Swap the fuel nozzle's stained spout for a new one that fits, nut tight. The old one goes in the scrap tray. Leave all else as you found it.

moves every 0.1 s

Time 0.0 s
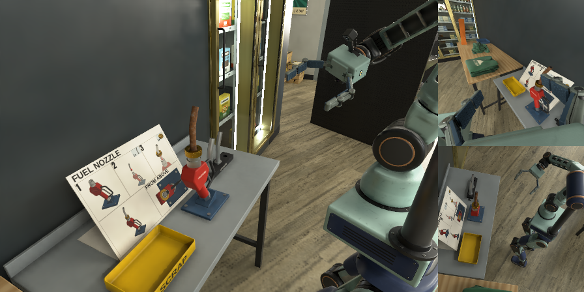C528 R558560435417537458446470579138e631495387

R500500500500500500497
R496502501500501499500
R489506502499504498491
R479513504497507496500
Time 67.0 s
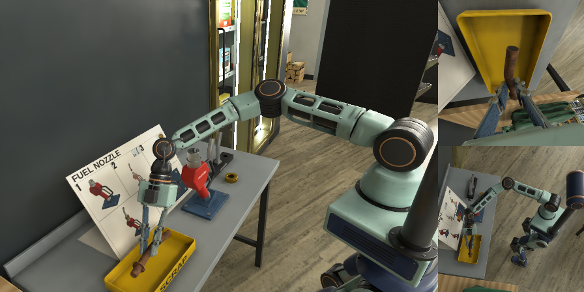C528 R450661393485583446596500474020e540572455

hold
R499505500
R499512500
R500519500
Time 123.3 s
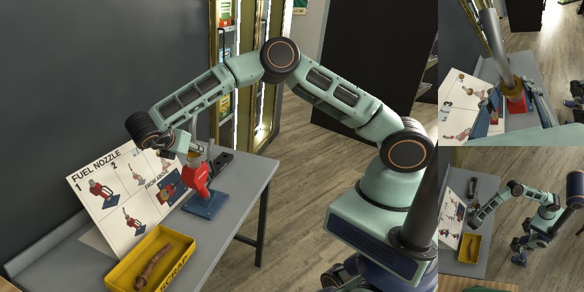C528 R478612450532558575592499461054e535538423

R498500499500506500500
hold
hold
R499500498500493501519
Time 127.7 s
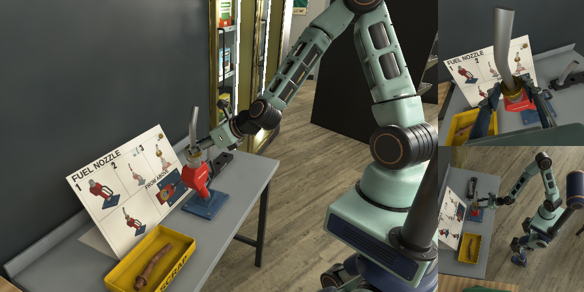C528 R480613451433558546556500583054e584505440

R498499498500537500500
R497499498500539501500
R497499498500539501500
R497499498501540501500
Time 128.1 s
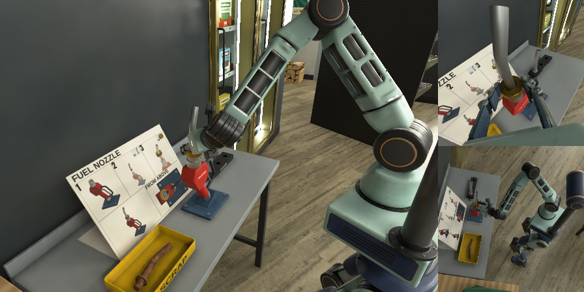C528 R480613450471559575593500536054e561514433

R497499498501539501500e450539489
R496499498501539501500
R496499498501537500500
R496499498501534500500
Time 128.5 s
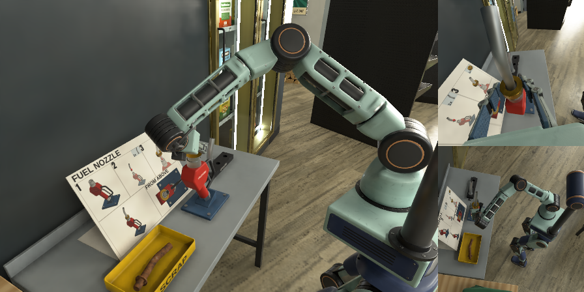C528 R478613450519559579597500477054e541532427

R497499498501525500500e475527479
R498499497501513500519e487511481
R498499497500499500500
R500499499500487500500
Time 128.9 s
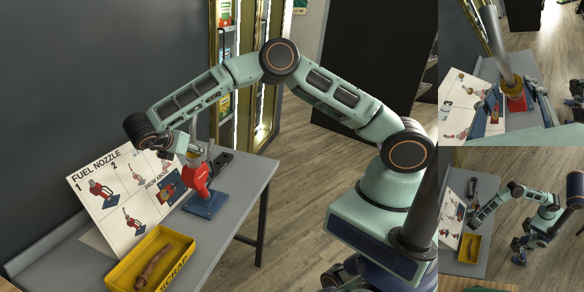C528 R477613449529559576594500465072e534538421

R503499502501473501500
R504499501501462501500
R504499500500455500500
R504500501499453499500
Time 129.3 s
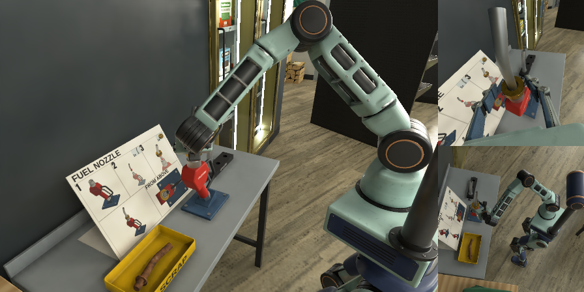C528 R478612450481557580597501523073e550520425

R504501502499452499500
R504501501499452500500
R504502500499458500500e554475509
R504503500499465499500e544485513
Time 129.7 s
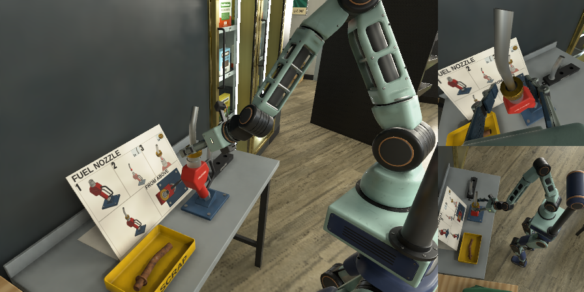C528 R480612451436557551562500578073e575504428

R501502500499468499500e537493519
R500501501499469500500
R500501502499469500500
R499501502499469500500
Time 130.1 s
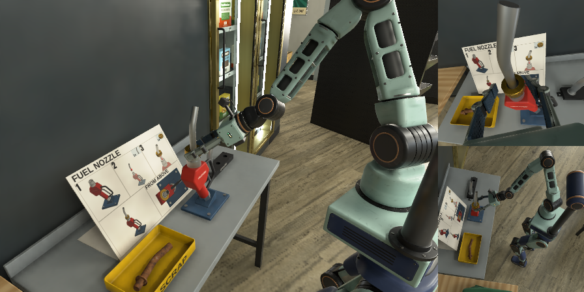C528 R481613450421559516520499598073e591503440

R499499503499469501500
R498496505499469502500
R497496508500468502500
R497497509500468502500e533579562
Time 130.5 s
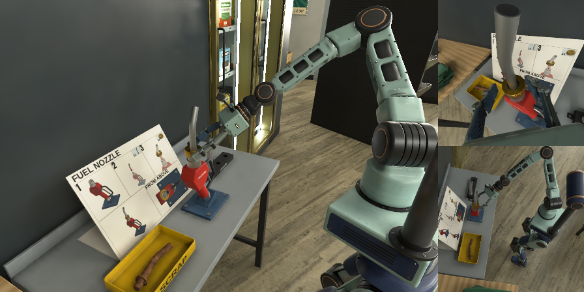C528 R482613452423560479473499596073e611525469

R497498508499465501500e510576547
R496499505499459501500e483563533
R496500504499457501500e458548520
R495499501499458500500e440543511
